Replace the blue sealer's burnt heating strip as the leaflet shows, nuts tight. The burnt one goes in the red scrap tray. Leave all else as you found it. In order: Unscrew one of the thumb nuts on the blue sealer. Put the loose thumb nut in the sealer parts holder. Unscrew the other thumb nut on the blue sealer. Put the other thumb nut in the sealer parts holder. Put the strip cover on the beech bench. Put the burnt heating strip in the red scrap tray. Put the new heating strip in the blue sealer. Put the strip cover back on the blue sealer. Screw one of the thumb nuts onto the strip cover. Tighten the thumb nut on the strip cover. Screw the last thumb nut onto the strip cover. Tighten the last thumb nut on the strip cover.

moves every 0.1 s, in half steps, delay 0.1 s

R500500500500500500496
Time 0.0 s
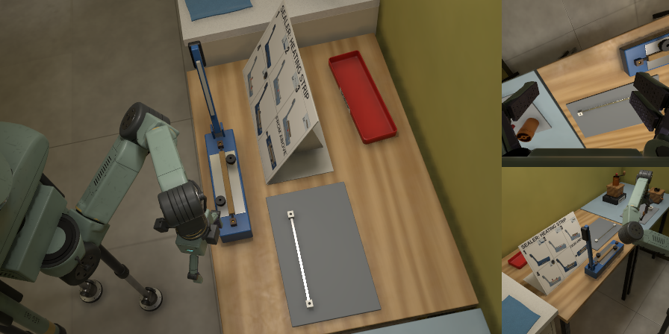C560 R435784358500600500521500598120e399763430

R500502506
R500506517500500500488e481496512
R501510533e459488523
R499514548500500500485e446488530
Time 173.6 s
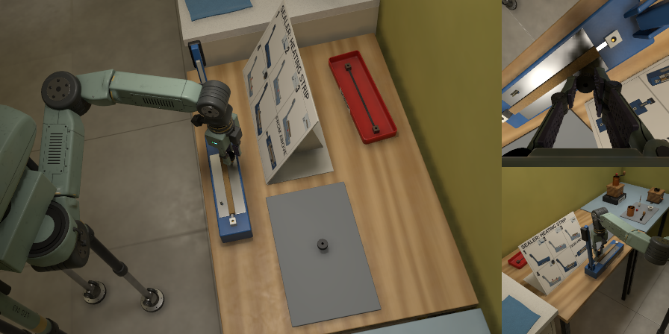C560 R443814439500600499544500590024e353752450

R500506500
hold
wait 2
R500502500
R500504500
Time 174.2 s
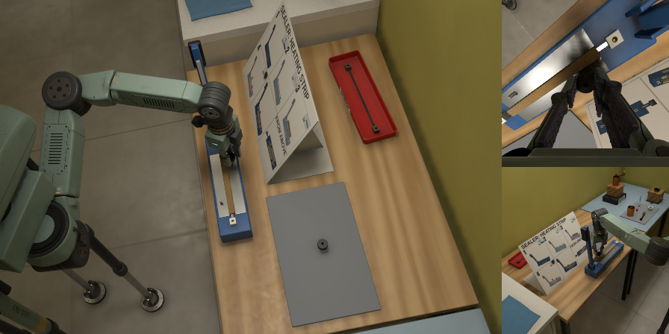C560 R443815439500600499544500590024e353752450

R500506500
hold
R499504501
R500502500
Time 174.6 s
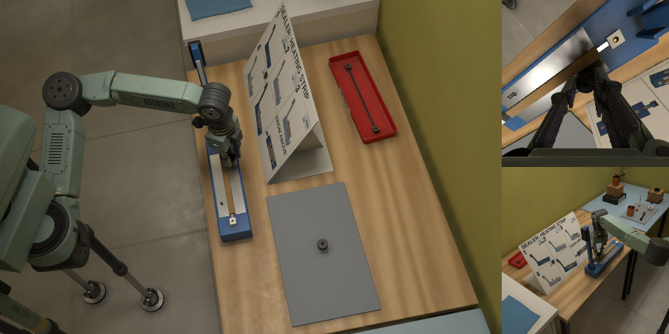C560 R443816439500600499544501590024e353752450

hold
hold
R500502500501516501500
R500502500501536501500
R500504500500558500500
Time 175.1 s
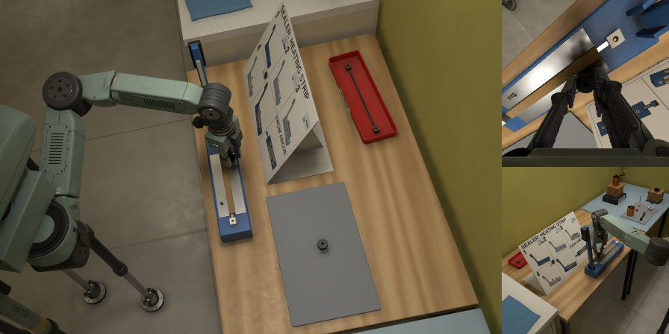C560 R443816439500600500547500588024e353753450

R500504500500574500500
R501502501500590500500
R501502501500598500500
R501502501500604500500
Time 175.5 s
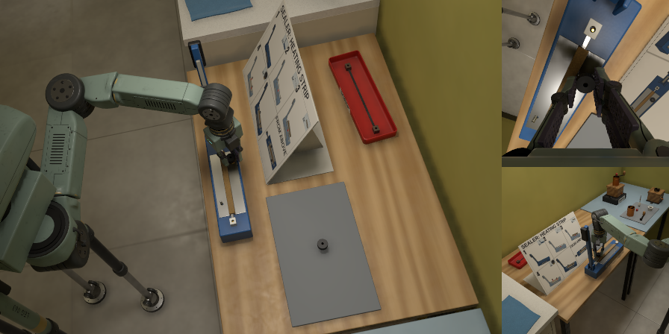C560 R443816438499600500585501553024e353756451

R501502501499604499500e500532508
R501502501499604499500
R501502501500604500500
R501502501500602500500
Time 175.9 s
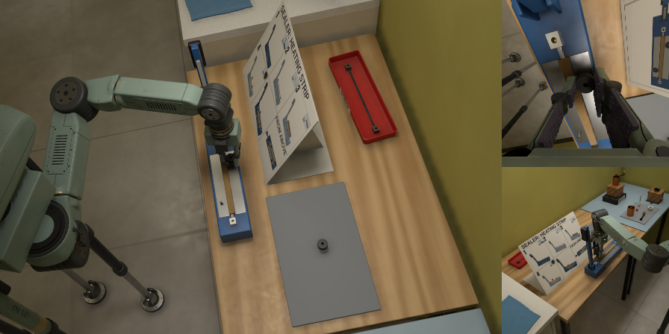C560 R442816438499600500598501481024e353761453

R501502501499602499500
R503502500499602499500
R503502500500602500500
R503502500499604499500
